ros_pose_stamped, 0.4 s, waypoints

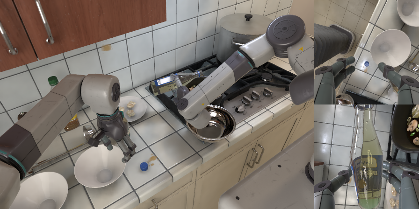R 674 -157 1106, 97 -26 -3, -7 -16 -98, 57, tips 0 -36 145, 12 38 147, -12 39 147. L 448 222 1145, 0 0 -100, 92 39 0, 51, tips 0 34 145, 12 -33 147, -12 -33 147. Camera -12 345 1724, 65 -38 -66, -54 -84 -5
right_pose: {position: {x: 0.6740, y: -0.1569, z: 1.1061}, orientation: {x: -0.485, y: 0.527, z: -0.589, w: 0.374}}
right_gripper: {position: 0.0570}
right_thumb: {thumb_x: 0.0000, thumb_y: -0.0357, thumb_z: 0.1449}
right_index: {index_x: 0.0115, index_y: 0.0383, index_z: 0.1467}
right_middle: {middle_x: -0.0115, middle_y: 0.0385, middle_z: 0.1467}
left_pose: {position: {x: 0.4480, y: 0.2220, z: 1.1446}, orientation: {x: -0.552, y: -0.834, z: 0.001, w: 0.001}}
left_gripper: {position: 0.0505}
left_thumb: {thumb_x: 0.0000, thumb_y: 0.0342, thumb_z: 0.1453}
left_index: {index_x: 0.0115, index_y: -0.0333, index_z: 0.1466}
left_middle: {middle_x: -0.0115, middle_y: -0.0334, middle_z: 0.1465}

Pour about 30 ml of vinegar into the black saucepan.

right_pose: {position: {x: 0.6697, y: -0.1469, z: 1.1122}, orientation: {x: -0.556, y: 0.464, z: -0.624, w: 0.296}}
right_gripper: {position: 0.0422}
right_thumb: {thumb_x: 0.0000, thumb_y: -0.0041, thumb_z: 0.1349}
right_index: {index_x: 0.0115, index_y: 0.0098, index_z: 0.1403}
right_middle: {middle_x: -0.0115, middle_y: 0.0099, middle_z: 0.1404}
left_pose: {position: {x: 0.4480, y: 0.2220, z: 1.1450}, orientation: {x: -0.552, y: -0.834, z: 0.000, w: 0.003}}
left_thumb: {thumb_x: 0.0000, thumb_y: 0.0339, thumb_z: 0.1452}
left_index: {index_x: 0.0115, index_y: -0.0334, index_z: 0.1472}
left_middle: {middle_x: -0.0115, middle_y: -0.0336, middle_z: 0.1462}
